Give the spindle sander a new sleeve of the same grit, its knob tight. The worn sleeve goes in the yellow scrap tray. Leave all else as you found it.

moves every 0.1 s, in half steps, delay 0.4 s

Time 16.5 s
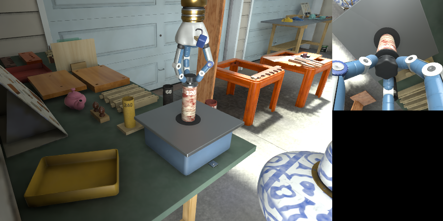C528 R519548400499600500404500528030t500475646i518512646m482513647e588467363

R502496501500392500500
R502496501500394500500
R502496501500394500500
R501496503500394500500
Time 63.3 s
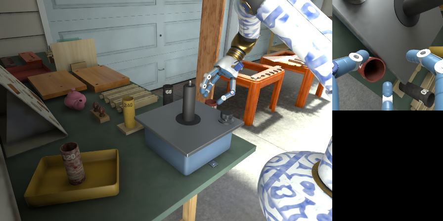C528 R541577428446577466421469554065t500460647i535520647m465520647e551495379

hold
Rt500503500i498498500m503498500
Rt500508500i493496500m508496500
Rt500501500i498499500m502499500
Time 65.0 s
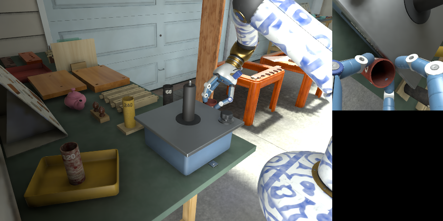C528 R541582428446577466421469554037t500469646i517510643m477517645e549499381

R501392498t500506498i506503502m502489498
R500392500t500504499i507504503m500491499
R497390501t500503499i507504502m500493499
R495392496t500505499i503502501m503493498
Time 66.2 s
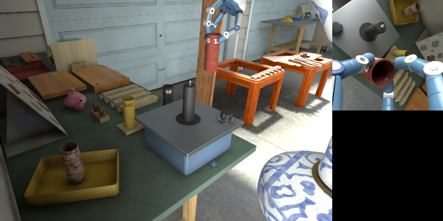C528 R535521421447578466421469554037t500469646i516509643m475517646e565475362

R469514457t500511497i497498499m509487495
R485510480i495497498m511487495
Ri496498499m511488495
R500500500t500510497i499500500m509488496
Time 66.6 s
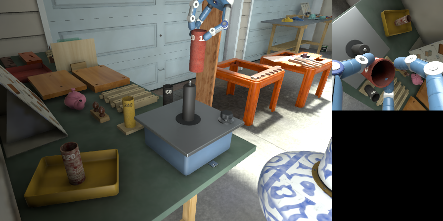C528 R521518404446577466421469554038t500469646i518510643m475516646e569469346

Rt500508497i503502501m507489496
R500500500t500506498i506503502m504491498
R501512503497500501500t500505499i507504502m503493498
R503524503496500500500t500506499i503502502m504492498
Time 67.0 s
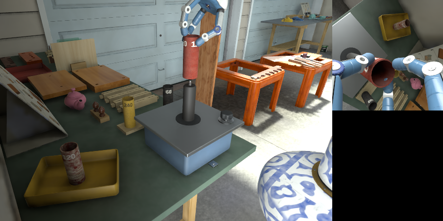C528 R517520398446577466422469554035t500469646i514508642m475516646e571467342

R504528502496500500500t500509497i498499499m509489496
R503526499t500512496i494496497m512488494
R501526498t500511497i495497498m511489495
R500526500t500509497i498499499m510489495
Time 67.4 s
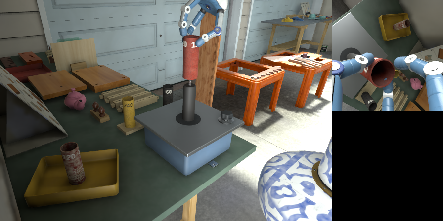C528 R517521398446577466422469554040t500468646i519511644m474516647e570468342

R500534500i501501500m508488496
R500544500t500507498i503502501m506489497
R500558500m505490497
R502566501
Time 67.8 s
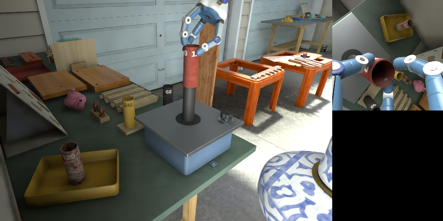C528 R518527398446576464422470554036t500469646i515509642m475516646e568469343

R499568502t500509497i500500501m507489496
R499562502i499499500m509489496
R502548501i498499499m509488496
R502534501m509489496
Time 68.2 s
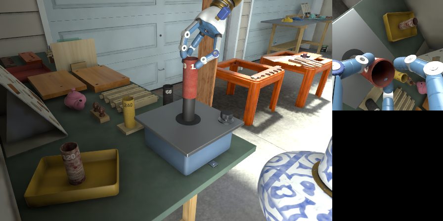C528 R517537398446576464422470555038t500469646i517510643m474516646e565470344

R500526500i499500500m508489497
R500522500
R500512500t500508498i501501501m507489497
Rt500507498i502501501m506490497
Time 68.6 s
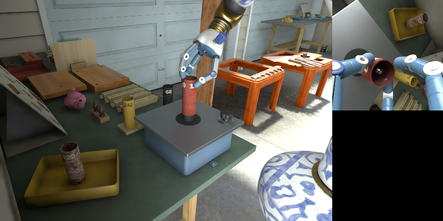C528 R517549399446576464422470555038t500469646i517510643m474516646e559474346

R500500500t500506498i503501501m504491497
Rt500505499i503502501m503492498
Rt500504499i502501501m503495499
Rt500502500i499500500m501498500
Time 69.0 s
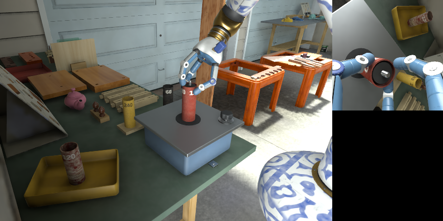C528 R518555399446576464422470555037t500469646i516510643m474516647e557475347

Rt500500499m499500500
Rt500499500i499500499m499500500
Rt500498500i501501500m498500500
Rt500498500i503501500m498501500
Rt500494500i508504501m494502500
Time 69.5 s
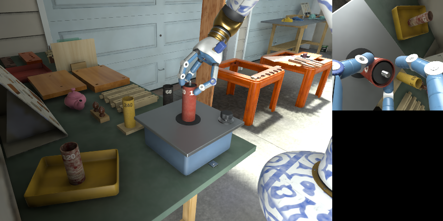C528 R518555399446576464422470555040t500468647i519511644m474517647e557475347

Rt500492500i513507502m493503500
Rt500494500i512507502
Rt500498500i509505502m497501500
R500494500t500501500i505503501
R500470500t500501500
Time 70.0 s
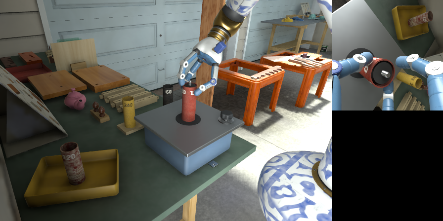C528 R517555399446576464422470555046t500465646i521512644m471518647e557475347

R503444499500498500500
R518438499507486499500
R531444499514470498500i501500500
R541464496520460496500
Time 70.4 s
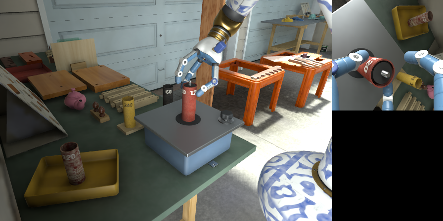C528 R517554399446576464422470554062t500460646i533519647m466520647e557475347

R547486497522454495500
R550496496522452495500
R550502496522452495500
R548506495524452495500
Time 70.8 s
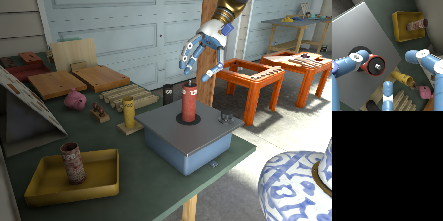C528 R521542399451579463416468544063t500460646i534520647m466520647e563471345

R545510496525450494500
R543514497525452494500e534486489
R538520497522452495500e536486488
R535526496524452495500
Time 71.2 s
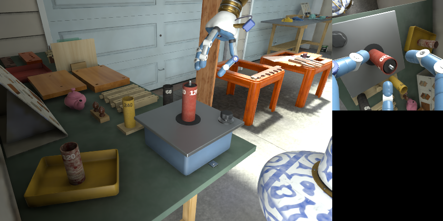C528 R533541398466587463406467507063t500460646i534519647m466520647e568469344

R528534495525452494500
R521544496525452494500
R517554497525454494500
R511562496524454495500
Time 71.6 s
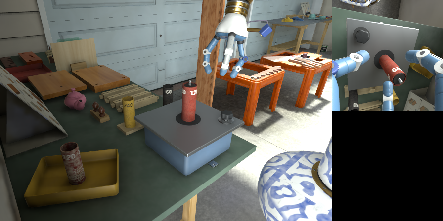C528 R542544398482594470410472467063t500460646i534520647m466520647e575466341

R505566498524454495500
R503562499522458495500
R503550499520466496500
R503530499512480499500
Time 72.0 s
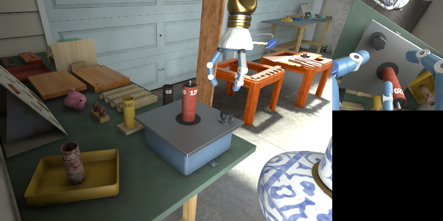C528 R548554398494598483427484433063t500460646i534520647m466520647e582464338

hold
hold
hold
R497518501500506500500t500503500i497499500m503498500
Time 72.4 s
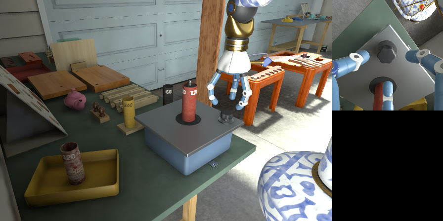C528 R549567398500600498452498412063t500460646i534520647m466520647e581464337

R497538501500512500500t500505500i496498500m504497500
R499544502500514500500i496498500
R502536501500512500500t500503499i495497499m505497499
R502520501t500501500i499499500m501500500
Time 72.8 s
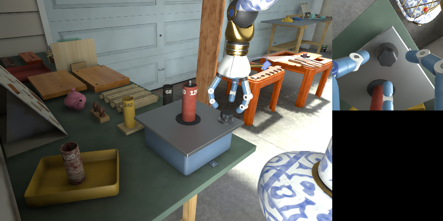C528 R549569398500600500454500411063t500460646i534520647m466520647e582464337

R500508500
hold
hold
Rt500502500i498499500m503498500
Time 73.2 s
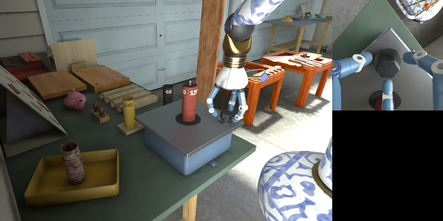C528 R549577398501600499446500416054t500465646i530517646m470517647e572467337

Rt500505500i496498500m505497500
Ri496498500
Rt500505500i496498500m505497500
Rt500504500i496498500m505497500
Rt500504500i496498500m505497500
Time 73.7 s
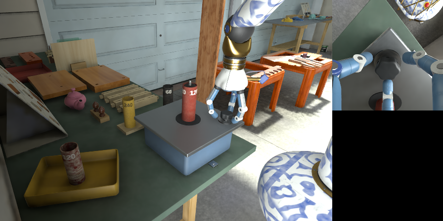C528 R549578398500600499446500416052t500466646i530517646m471517647e572467337

Rt500504500i496498500m505497500
Rt500504500i496498500m505497500
Rt500499500i496498500m501499499
Rt500503499i495497498m506496497
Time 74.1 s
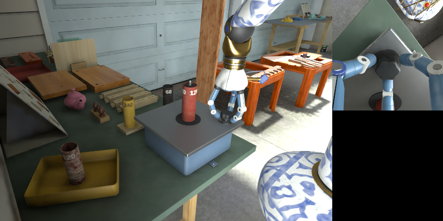C528 R549578398500600499446500416039t500472646i524514646m477513647e572467337

Rt500510496i488493494m514492493
Rt500513495i486492493m516491492
Rm515492493
R500498500e494502495
Re483506488
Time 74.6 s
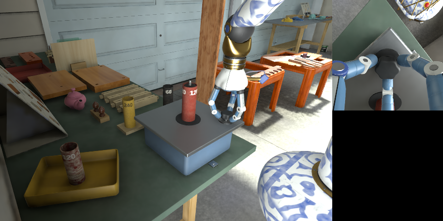C528 R549578398500600499446500416034t500474647i522513647m479512647e572467337

R500492500500498500500i488492494e483506484
R500470500500486500500e513496486
R498446499500472500500e545484492
R500432500500466500500t500512495i486491493e563478497
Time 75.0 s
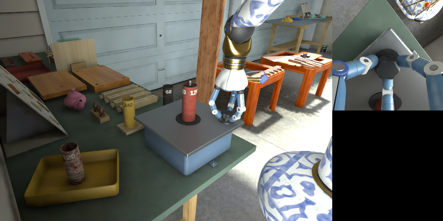C528 R549578398500600499446500416031t500475646i521512646m481511646e571467337

R500428500500464500500t500514495i484490492m516490492
R500428500500462500500t500515494i482489491m518489491
R500430500500462500500t500516493i482489490m519489489e562486513
R497434501499464497500m519489490e530494496
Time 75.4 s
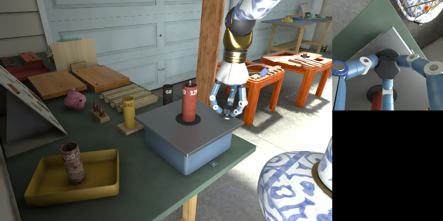C528 R549571398500600500455500411031t500475646i521512646m481511646e574466334

R494438499499464497500i482488490
R487448501500462500500
R479458502500462500500
R471470502498464499500
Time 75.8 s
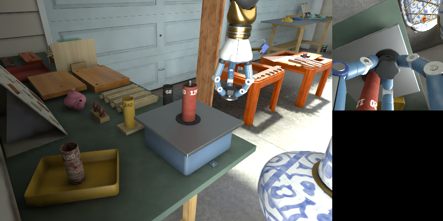C528 R548558399500600500478500402031t500475646i521512646m481511646e590462336

R462478503498464499500
R456484505500464500500
R449492506502464501500
R443498505500464500500
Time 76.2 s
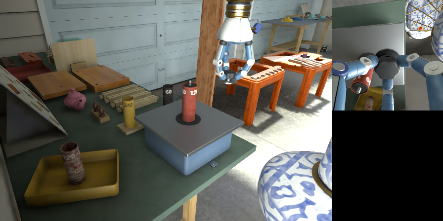C528 R545544399500600500510500400031t500475646i521512646m481511646e592462335

R443500505499464502500
R445500506499464502500
R446502504502466501500
R453512503502470501500m518488490
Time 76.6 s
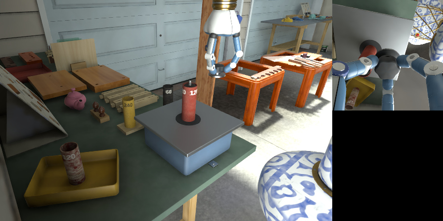C528 R537541400501600500533500406031t500475646i521512646m482511646e603464357

R466518502499478502500
R484510502499488502500
R496502500
hold
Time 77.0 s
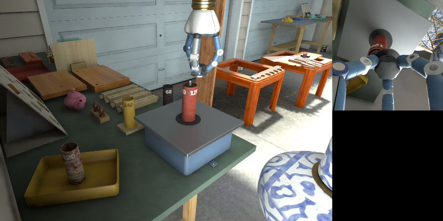C528 R524541401501600500557499418031t500475646i521512646m482511646e598470372

hold
R501504498
R502508496
R501510498
